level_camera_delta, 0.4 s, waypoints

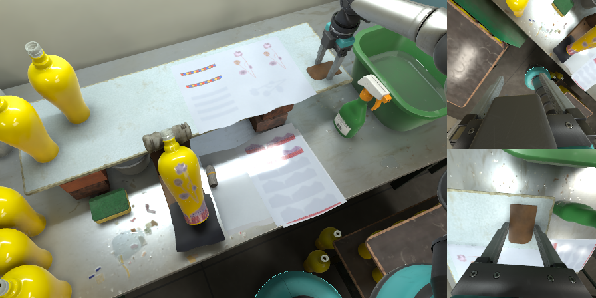R 318 677 638, 0 100 0, 38 0 -93, 55. L -155 433 -61, 0 100 0, 38 0 92, 80. Camera 814, 2 88 47, 100 -3 0

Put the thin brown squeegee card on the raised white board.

R500501500500500500523 L500500500
